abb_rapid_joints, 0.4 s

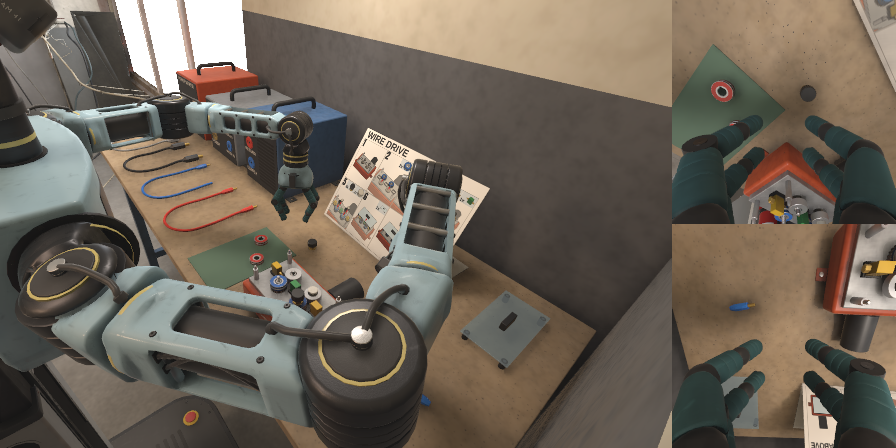R joints 103 64 -98 97 -84 93 120, 487 -332 1000, 0 0 -100, -5 100 0, 40, tips 19 -28 131, 19 28 131, -19 28 131, -19 -28 131. L joints 85 21 -85 77 -89 90 10, 519 56 945, -7 -9 -99, 70 -71 2, 40, tips 19 28 131, 19 -28 131, -19 -28 131, -19 28 131. Torso joints 687. Base. Camera 92 -562 1456, 55 60 -58, 76 -65 6
T_ROB_R: MoveAbsJ [103.2,64.2,-98.3,97.1,-84.2,92.6,119.8], vmax, fine, tool0;
T_ROB_R: g_MoveTo 40.2;
T_ROB_R: Set_thumb [18.7,-28.2,131.0];
T_ROB_R: Set_index [18.6,28.3,131.3];
T_ROB_R: Set_middle [-18.6,28.2,131.0];
T_ROB_R: Set_ring [-18.6,-28.3,131.5];
T_ROB_L: MoveAbsJ [85.3,21.4,-84.8,76.9,-88.9,90.2,9.7], vmax, fine, tool0;
T_ROB_L: g_MoveTo 39.7;
T_ROB_L: Set_thumb [18.7,27.8,130.9];
T_ROB_L: Set_index [18.6,-28.1,131.0];
T_ROB_L: Set_middle [-18.6,-28.2,130.8];
T_ROB_L: Set_ring [-18.6,27.7,130.9];
Set_torso [686.8];
Set_base [0.0,0.0,0.0];

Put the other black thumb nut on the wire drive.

T_ROB_R: MoveAbsJ [106.2,64.3,-101.8,90.9,-82.8,92.6,114.2], vmax, fine, tool0;
T_ROB_R: Set_thumb [18.7,-28.3,131.3];
T_ROB_R: Set_index [18.6,28.6,131.2];
T_ROB_R: Set_middle [-18.6,28.3,131.2];
T_ROB_R: Set_ring [-18.6,-28.4,131.4];
T_ROB_L: MoveAbsJ [84.2,16.4,-85.1,69.8,-90.0,87.4,27.3], vmax, fine, tool0;
T_ROB_L: Set_index [18.6,-28.2,130.9];
T_ROB_L: Set_middle [-18.6,-28.3,130.8];
T_ROB_L: Set_ring [-18.6,27.8,130.9];
Set_torso [682.6];
Set_base [-0.1,0.0,0.0];
